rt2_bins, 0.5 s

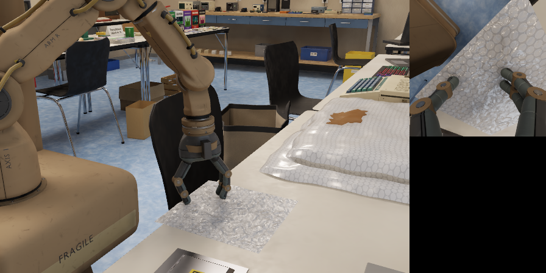R 264 266 758, 7 -1 -100, 65 76 4, 55, tips 0 -33 122, 10 37 124, -10 37 124. Camera 622 -366 1122, -46 83 -32, 87 49 0

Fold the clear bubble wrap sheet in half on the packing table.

0 109 128 127 128 60 126 74 128 123 128 128 131 128 128 132 128
